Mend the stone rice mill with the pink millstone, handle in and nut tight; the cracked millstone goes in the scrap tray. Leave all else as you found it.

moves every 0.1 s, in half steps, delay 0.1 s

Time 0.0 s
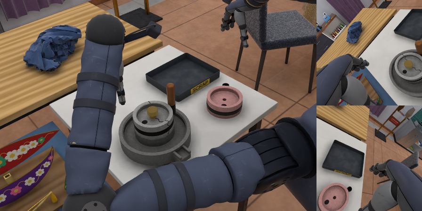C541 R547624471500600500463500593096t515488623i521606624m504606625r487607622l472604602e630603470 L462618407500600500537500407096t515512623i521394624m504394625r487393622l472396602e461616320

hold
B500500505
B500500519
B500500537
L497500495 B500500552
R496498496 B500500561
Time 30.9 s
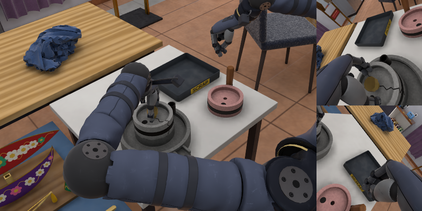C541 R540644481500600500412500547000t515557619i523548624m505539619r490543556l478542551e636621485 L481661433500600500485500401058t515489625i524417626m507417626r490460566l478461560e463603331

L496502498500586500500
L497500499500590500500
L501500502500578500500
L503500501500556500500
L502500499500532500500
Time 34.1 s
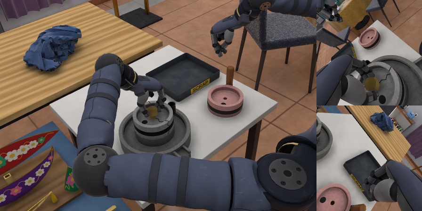C541 R540644481500600500412500547000t515557619i523548624m505539619r490543556l478542551e637620485 L481661433500600500423500436026t516475624i524434625m506434626r490460558l479461553e460618342

L499500498500430500500t501481495i498510497m499511496r499499499l500499499
L499500498500430500500t502480494m499512495
L499500498500430500500i498510497r500499499l500499499e505468471
L500500500500430500500r500498499
L499498498500430500500
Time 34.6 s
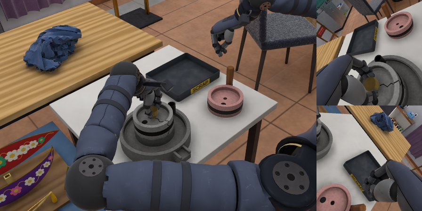C541 R540644481500600500412500547000t515557619i523548624m505539619r490543556l478542551e636621485 L481661433500600500473500404026t515475624i524434625m506434626r490458556l479459551e461612332

L499500498501430502500t501482495m500511496
L501500497501430502500t501486497i499508498m500509497
L501500497500430500500
L502500499499430498500t501485496e509472541
L502500499498430501500t501482495i498510497m500511496
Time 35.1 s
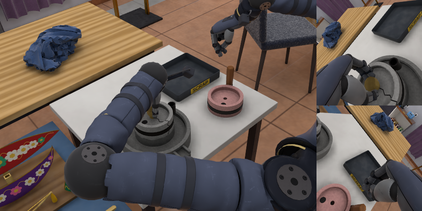C541 R540644481500600500412500547000t515557619i523548624m505539619r490543556l478542551e636621485 L481661433500600501538501407026t515475624i524434625m506434626r490457556l478458551e462606334

L502500499498430501500t501480495i498511497m500512496
L502500499500430500500
L501500497500430500500e519478564
L501500497497430499500
L502500499497430499500
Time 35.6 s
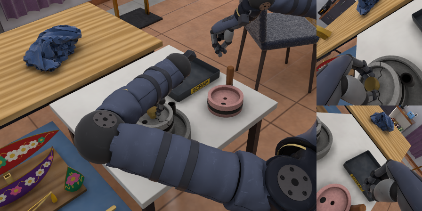C541 R539644481500600500412500547000t515557619i523548624m505539619r490543556l478542551e636621485 L481661433500600501586501450026t515475624i524435625m507434626r490457556l478458551e466600348

L502500499500430500500t502482495i498510497m499511496e525490562
L502500499500430500500
L502502499499432498500e529490557
L502502499499432498500t501486496i498508497m500509496e537470552
L502500499500432500500t501484495i498509497m500510496e543464549
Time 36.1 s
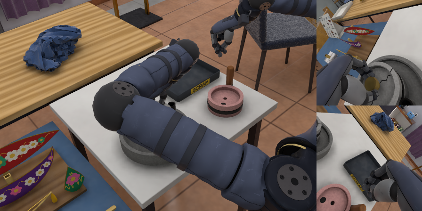C541 R539644481500600500412500547000t515557619i523548624m505539619r490543556l478542551e636620485 L481661433500600500599500513026t515475624i524435625m506434626r490457556l478458551e472597365

L502500499498444501500t501481495i498510497m500511496e536474539
L502500499500460500500t502480494e529480527
L502500499500478500500
hold
hold
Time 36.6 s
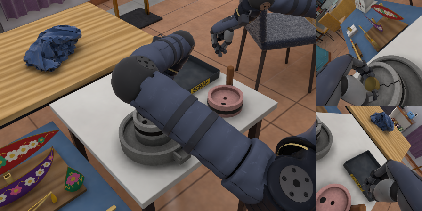C541 R540644481500600500412500547000t515557619i523548624m505539619r490543556l478542551e636620485 L481661433499600500584501555026t516475624i524434625m507434626r490457556l478458551e480590374

L502498499
L502494499
hold
L500494500502500499500
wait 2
L503498501t500490498i499506499m499506498
L502500499500504500500t500499500i500499500m500501500
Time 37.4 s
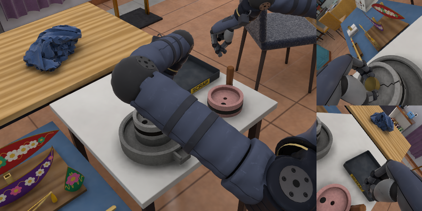C541 R539644481500600500412500547000t515557619i523548624m505539619r490543556l478542551e636620485 L481661433500600500584500555026t516475624i524434625m507434626r490457556l478458551e480590373

L502500499500522500500t500502500i500499500m500499500
L502502499500544500500t500503500i500497500m501497500e491488475
L500502500500568500500t500504500i500497500m500496500
L500500500500586500500t500507500i500492500m500490499r500501502l500501501
L500498500500594500500t499509500i500489500m500488499r500500504l500502505e466496427
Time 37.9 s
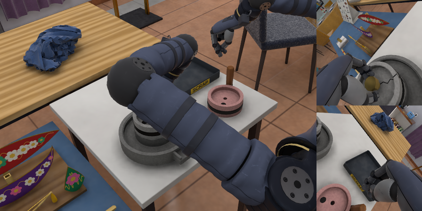C541 R540644481500600500412500547000t515557619i523548624m505539619r490543556l478542551e636620485 L481661433500600500596500527033t516478624i524431626m507430626r490457556l478458551e478589368

L501500497500596500500m500492499r500501504l500501504
L501500497500596500500r500503504l500501503e463514415
L500500500502594499500r500503504l501501504
L500502500501594497500r500501504l501501504e469530413
L499502498499594498500r500499503
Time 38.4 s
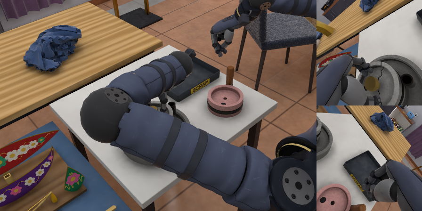C541 R540644481500600500412500547000t515557619i523548624m505539619r490543556l478542551e637620485 L481661433499600500581500441052t515487624i524420626m507420625r490460562l478461556e469591347

L499500498502588499500r500500502
L498500501502582499500r500500502l500500501
L498500501502578499500e490528469
L498500501502576499500
L498500501501574497500e482556495
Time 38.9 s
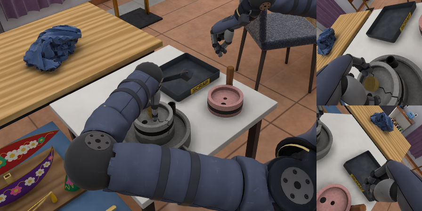C541 R539644481500600500412500547000t515557619i523548624m505539619r490543556l478542551e636621485 L481661433499600500513500401053t515487624i524420626m507420625r490460566l479461559e464600332

L498500501499578498500e479582511
L497502499500584500500e485578526
L499502498500590500500
L500500500500592500500
L501500502500578500500
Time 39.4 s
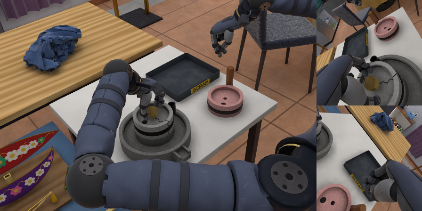C541 R539645481500600500412500547000t515557619i523548624m505539619r490543556l478542551e637621485 L481661433500600500441500419053t515487624i524420626m507420625r490460566l479461559e460616336

L501500502500558500500
L500500500500532500500
hold
L502500499500502500500
hold
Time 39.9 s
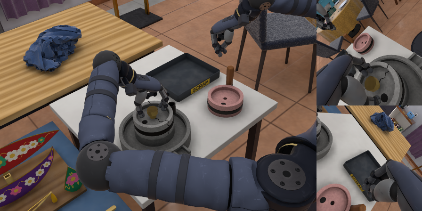C541 R540644481500600500412500547000t515557619i523548624m505539619r490543556l478542551e636620485 L481661433500600500412500453053t515487624i524420626m507420625r490460566l479461559e461620347

L500500500t500497500i500503500m500502500
Lt500495500i500505500m500505500
Lt500495500i500505500
Lt500495500i500506500m500505500
Lt500496500i500506500m500505500
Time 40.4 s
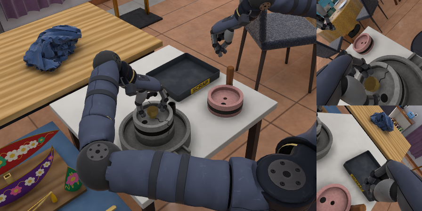C541 R540644481500600500412500547000t515557619i523548624m505539619r490543556l478542551e636620485 L481661433500600500411500454043t515483624i524425626m507424625r490460566l479461559e461620347

Lt500496500i500506500m500505500
Lt500496500i500506500m500505500
Lt500496500i500506500m500505500
Lt500496500i500506500m500505500
Lt500495500i499501500m500505500
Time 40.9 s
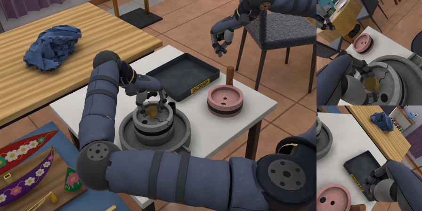C541 R540644481500600500412500547000t515557619i523548624m505539619r490543556l478542551e636620485 L481661433500600500411500454029t515477625i525434626m507432625r490460566l479461559e461620347

Lt500497499i499503499m500501499
Lt501489497i499507498m499504498r500500498l500499498
Lt501482495i499511497m499507497r500500497l501500497
Lr500500497l501499497
Lt501483496i498511497m500508498r500500497l501499497
Lt501482496r500500497
Li498511497m500508497r500500497l500500498
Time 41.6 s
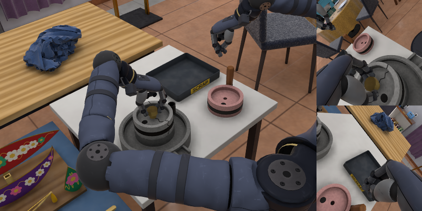C541 R540644481500600500412500547000t515557619i523548624m505539619r490543556l478542551e636620485 L481661433500600500411500453026t515475624i524435626m506434625r490460563l479460556e461620347

Lt501481495r500500497l500500498
Ll500500498
L500500500500498500500i498512497r500499497l500499498
L500500500500486500500m500509497l500499498
L500500500500468500500e496488472
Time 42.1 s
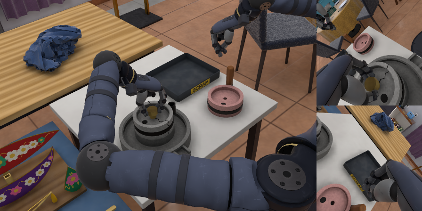C541 R540644481500600500412500547000t515557619i523548624m505539619r490543556l478542551e636620485 L481661433500600500412500452026t515475624i524435626m506434625r490459558l479459552e461620347

L500500500500448500500t502480494r500499499l500499499
L500500500500434500500
L500500500500426500500
L500500500500424500500i498511496r499499499e501472457
L499500498500424500500
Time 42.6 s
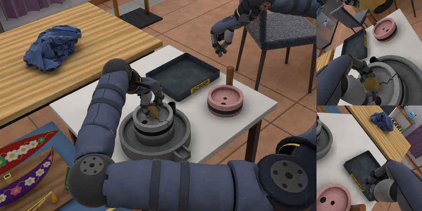C541 R540644481500600500412500547000t515557619i523548624m505539619r490543556l478542551e637620485 L481661433500600500451500413026t514475624i524435626m507434625r490458557l478458551e460616336

L499500498500424500500
L500500500500424500500
L500500500500424500500
L500500500500424500500e507470519
L499500498500424500500t504481495
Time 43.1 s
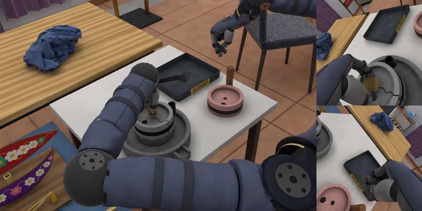C541 R540644481500600500412500547000t515557619i523548624m505539619r490543556l478542551e637620485 L481661433500600500520500402026t514475624i524435625m507433625r490457556l478458551e461609331

L500500500498422501500
L500500500499422498500
L502500499500424500500e515472561
L502500499498424501500
L502500499497424499500
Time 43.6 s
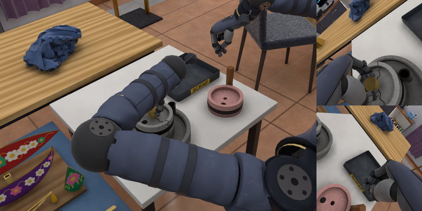C541 R539644481500600500412500547000t515557619i523548624m505539619r490543556l478542551e636620485 L481661433500600501579501439026t515475624i525435625m507434625r490457556l478458551e464602343

L502500499499424498500e525484569
L502502499500424500500
L502500499500424500500
L502502499499424498500e532484562
L502502499497424499500e546458558
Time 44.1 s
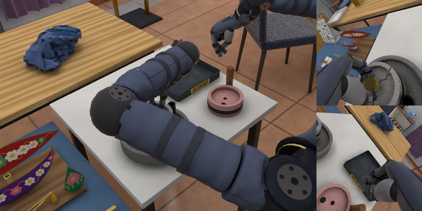C541 R540644481500600500412500547000t515557619i523548624m505539619r490543556l478542551e636620485 L481661433500600501600500506026t515475624i525435625m507434625r490457556l478458551e470599361

L503500498498438501500e541464547
L503500498500456500500e528480530
L502498499501476497500e518484514
L502494499
Le507488500
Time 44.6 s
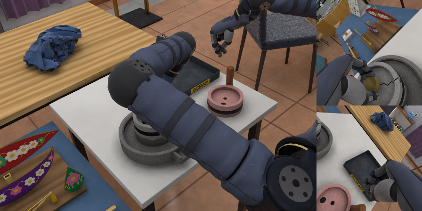C541 R539645481500600500412500547000t515557619i523548624m505539619r490543556l478542551e636621485 L481661433500600500588500547026t516475624i525434625m507434625r490457556l478458551e479591372

L502494499500500500500
hold
hold
L502498499t501489497i498508498m500506498
L502500499500504500500t500498500i500501500m500501500
L502502499500522500500t500501500i500499500m500499500
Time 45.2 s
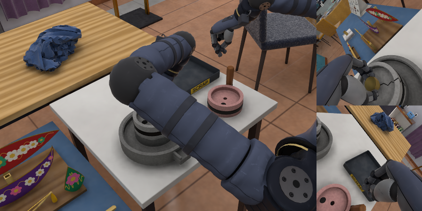C541 R539644481500600500412500547000t515557619i523548624m505539619r490543556l478542551e636620485 L481661433500600500588500547026t516475624i524434626m507433625r490457556l478458551e480590372

L502502499500544500500t500502500i500498500m500497500
L502502499502566499500t500503500i500497500m500496500
L500500500502584499500t499506500i500493500m500494500r500501501l500501501e472494437
L500498500500592500500t499510500i499486499m500489500r500503503l500500503
L500498500500592500500i499490499r500502506l500501504
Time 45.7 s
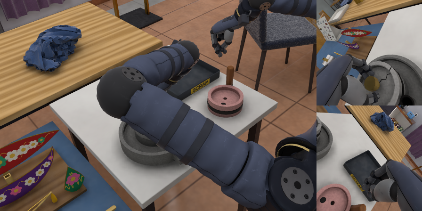C541 R540645481500600500412500547000t515557619i523548624m505539619r490543556l478542551e636621485 L481661433500600500600500492038t516480624i525427626m507427626r490458557l478458551e475589362

L500498500500592500500t500505500l501503504e464516416
L499500498502592499500l501502505
L499500498502592499500r500500502e471530417
L499502498502592499500r500500502
L498500501502588499500r500500502l500500502
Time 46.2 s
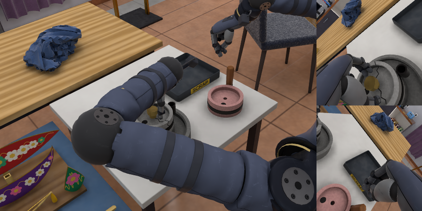C541 R540644481500600500412500547000t515557619i523548624m505539619r490543556l478542551e637620485 L481661433500600500558500419053t515487624i524419625m507419626r490460563l479461558e466594341

L498500501502582499500r500500502
L498500501502578499500r500500502e490528473
L498500501502574499500
L498500501500576500500e485558502
L497500499499582498500e483574518
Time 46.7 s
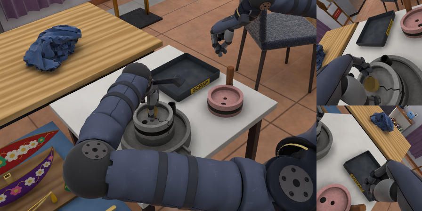C541 R540644481500600500412500547000t515557619i523548624m505539619r490543556l478542551e637620485 L481661433499600500487500401053t515487624i524419625m507419626r490460566l478461560e463603331

L499502498499586498500
L500500500500590500500
L501500502500588500500
L501500502500570500500
L500500500500548500500
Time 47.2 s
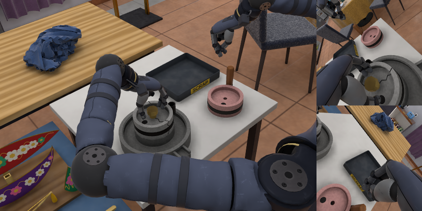C541 R540644481500600500412500547000t515557619i523548624m505539619r490543556l478542551e637620485 L481661433500600500420500440053t515487624i524419625m507419626r490460566l478461560e461617341

L499500498500524500500
L502500499500508500500
hold
L500500500
Lt500495500i500505501m500505500
hold
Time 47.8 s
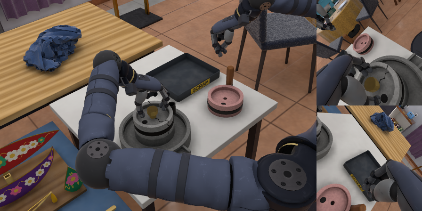C541 R540644481500600500412500547000t515557619i523548624m505539619r490543556l478542551e637620485 L481661433500600500411500454053t515487624i524419625m507419626r490460566l478461560e461618347

Lt500495500i500505500m500505500
Lt500496500i500506500m500505500
Lt500496500i500506500m500505500
Lt500496500i500506500m500506500
Lt499496500i500506500m500506500
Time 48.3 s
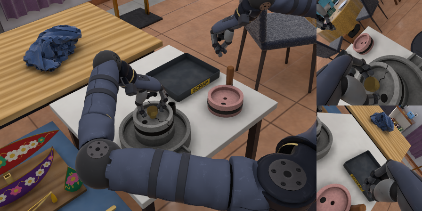C541 R540644481500600500412500547000t515557619i523548624m505539619r490543556l478542551e637620485 L481661433500600500412500453038t516480624i524428626m507428626r490460566l478461560e461618347

Lt499496500i500506500m500506500
Lt500495500i500506500m500506500
Lt500498500i500501500m500500499
Lt501492498i499505498m500504498r500500499l501500499
Lt501484496i498508497m499508497r500500497l501500497
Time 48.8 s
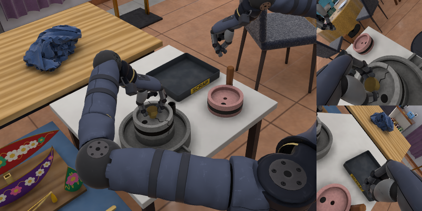C541 R540644481500600500412500547000t515557619i523548624m505539619r490543556l478542551e637620485 L481661433500600500412500453029t515477625i524434626m507432626r490460566l478461560e461618347

Lt502480494i498511496m499511496
Lr500500497l501500497
Lt502480494i499512497m500511496r500500497l501500497
hold
Lr500500497l500500498
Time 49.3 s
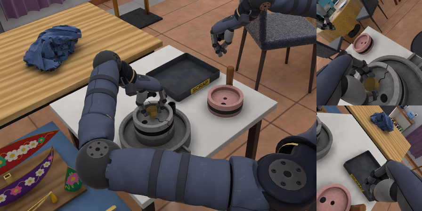C541 R540644481500600500412500547000t515557619i523548624m505539619r490543556l478542551e637620485 L481661433500600500411500453026t515475624i524435625m506434625r490460561l479461555e461618347

L500498500500496500500e501492497
L500498500500480500500r500499497l500500498
L500498500500462500500
L499500498500444500500
L499500498501430502500r500499499l500499499e498478447
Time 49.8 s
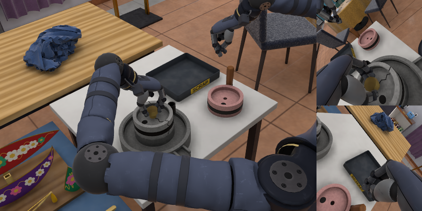C541 R540644481500600500412500547000t515557619i523548624m505539619r490543556l478542551e636621485 L481661433500600500423500437026t515475624i525435626m507434625r490460558l479461553e461617343

L500500500501426502500
L500500500500424500500
L499500498500424500500r500499499l500499499
L499500498500424500500
L499500498500424500500e508462495
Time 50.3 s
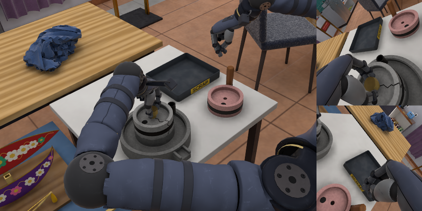C541 R540644481500600500412500547000t515557619i523548624m505539619r490543556l478542551e636621485 L481661433500600500481500402025t515475624i525435626m506434625r490458557l478459551e461611332

L499500498500424500500r499499499l500499500
L501500497500422500500
L502500499500422500500
L502500499497424499500
L501500497497424499500e514468560
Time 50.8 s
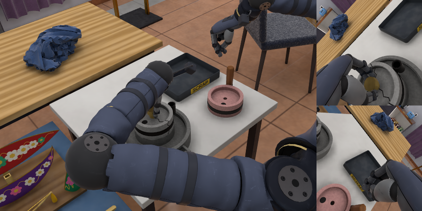C541 R539644481500600500412500547000t515557619i523548624m505539619r490543556l478542551e636621485 L481661433500600501550501414025t514475624i525435626m506434625r489457556l478458551e463603335

L501500497498422501500
L501500497498422501500
L501500497497424499500e526480571
L502500499497424499500
L502500499498424501500
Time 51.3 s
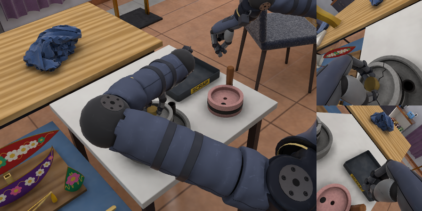C541 R540645481500600500412500547000t515557619i523548624m505539619r490543556l478542551e637620485 L481661433500600501595500468025t515475624i525435626m506434625r489457556l478458551e468596352

L502500499500424500500e529494565
L502500499499424498500
L503500498497428499500e537482555
L503500498498444501500e533478541
L503500498500462500500e525482525
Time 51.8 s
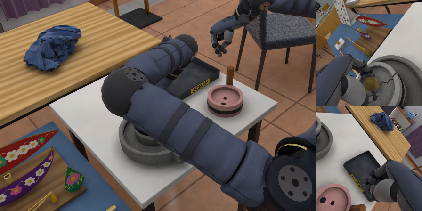C541 R539644481500600500412500547000t515557619i523548624m505539619r490543556l478542551e636620485 L481661433499600500594501535025t515475624i525435626m506434625r489457556l478458551e476593368

L502496499501480497500e516484511
L502494499
hold
L503494498500502500500
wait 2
L502498499t502486497i498508498m500507498
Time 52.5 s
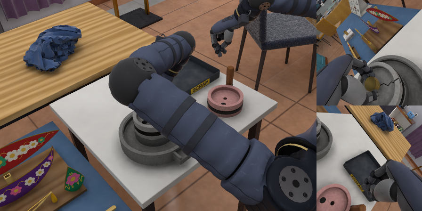C541 R539645481500600500412500547000t515557619i523548624m505539619r490543556l478542551e636621485 L481661433500600500588500547025t515475624i525435626m506434625r489457556l478458551e479590372

L502500499500506500500t500496499i499502499m500502499
L503500501500522500500t500501500i500499500m500499500e497490488
L503500501502544499500t500502500i500498500m500498500
L502500499502568499500t499503500i500497500m500497500
L500500500500584500500t499504500i500496500m500496500r500500501e472494437
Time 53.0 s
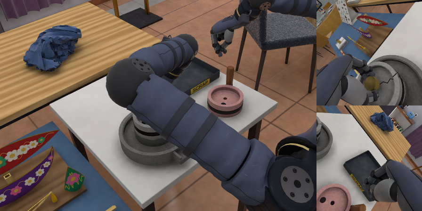C541 R540644481500600500412500547000t515557619i523548624m505539619r490543556l478542551e636620485 L481661433500600500597500526030t516477624i525432626m506431626r489457556l478458551e478589369

L500498500500590500500t500511500i500486499m500488499r500501502l500500503
L500498500500592500500t500509500i499488499r500502506l501502505
L499498498502592499500t500506500i499493500m500493500r500501504l501503504e463516415
L499500498502592499500i499499500l501502504
L499502498500592500500r501502503l501501503
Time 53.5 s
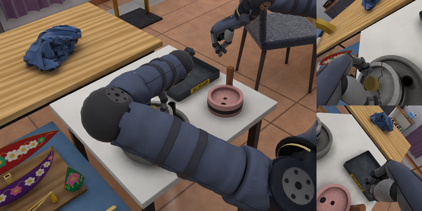C541 R540644481500600500412500547000t515557619i523548624m505539619r490543556l478542551e637620485 L481660433500600500583500444053t515487624i524419625m506419625r490459561l478460556e470590350

L499502498500592500500r501502503e478536427
L500500500502588499500r500501503l500500502
L500498500502582499500
L498498501501578497500r500499501
L498500501501574497500r500499501
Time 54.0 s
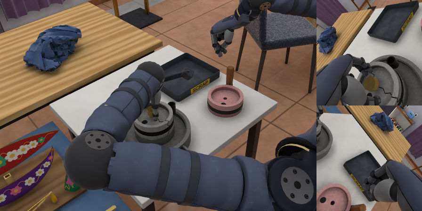C541 R540644481500600500412500547000t515557619i523548624m505539619r490543556l478542551e637621485 L481661433499600500515500401053t515487624i524419625m506419625r490461564l478461559e464599333

L498500501502574499500r500499501e486556500
L498500501500580500500r500500501e484568515
L499502498500588500500
L499502498500592500500
L500500500500592500500
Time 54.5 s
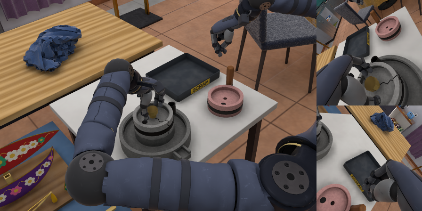C541 R539644481500600500412500547000t515557619i523548624m505539619r490543556l478542551e637620485 L481661433500600500443500418053t515487624i524419625m506419625r490460566l479461559e460613334

L501500502500592500500e508516577
L501500502500592500500
L501500502500594500500
L500500500500588500500e525498586
L500500500498570501500e525484567
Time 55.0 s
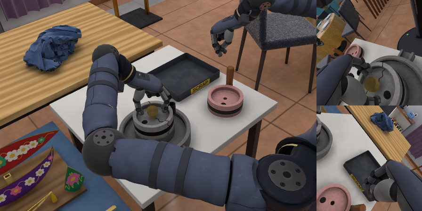C541 R539644481500600500412500547000t515557619i523548624m505539619r490543556l478542551e636621485 L481661433501600501401501490053t515487624i524419625m506419625r490460566l479461559e463619354

L500498500499548503500
L500500500499524503500
hold
hold
hold
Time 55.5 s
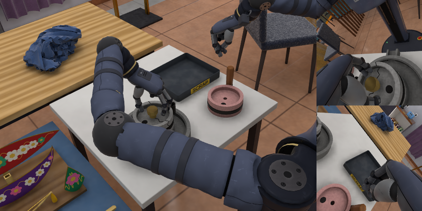C541 R540644481500600500412500547000t515557619i523548624m505539619r490543556l478542551e637620485 L481661433500600500402500520053t515487624i524419625m506419625r490460566l479461559e467617365

Lt500495500i500505500m500505500
hold
Lt500495500i500505500m500505500
Lt500496500i500505500m500505500
Lt500496500i500505500m500505500
Lt500496500i500505500m500505500
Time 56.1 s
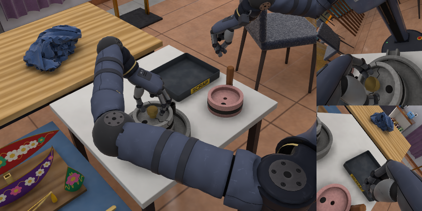C541 R540644481500600500412500547000t515557619i523548624m505539619r490543556l478542551e637620485 L481661433500600500402500519041t515482624i524426625m506425625r490460566l479461559e467617365

Lt500496500i500505500m500505500
Lt500496500i500505500m500505500
Lt500496500i500505500m500505500
Lt500501500i500505500m500506500
Lt500496499i499502499m500502499
Lt501487497i499505498m500505497r500499498l500500498
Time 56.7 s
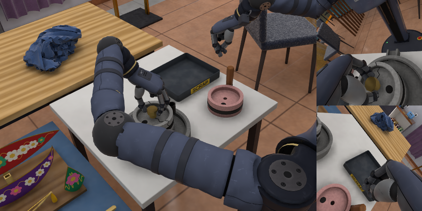C541 R540644481500600500412500547000t515557619i523548624m505539619r490543556l478542551e637620485 L481661433500600500402500519029t515478625i524434626m507434626r490460566l479461559e467617365

Lt501479495i499508498m499508496r500500497l501500497
Li499509498r500500497
Lt501481495i498510498m499510497r500500497l501499497
Lt502481495i498510497r500500497
Lm500510496r500500497l500500498
